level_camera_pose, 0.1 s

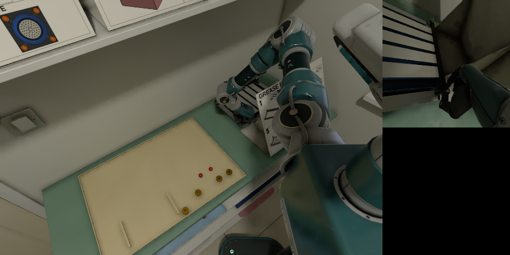R 208 762 677, 1 100 0, 100 -1 -2, 5, tips 18 33 107, 18 60 108, 7 45 65, -10 42 58, -21 41 53. Base. Camera 1649, -5 76 65, 100 7 0
R552690419501600500600499498005t500500500i500500500m500500500r500500500l500500500 B500500500

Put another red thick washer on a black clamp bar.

R552690419500600500600500498002t500501500i500499499r500499499
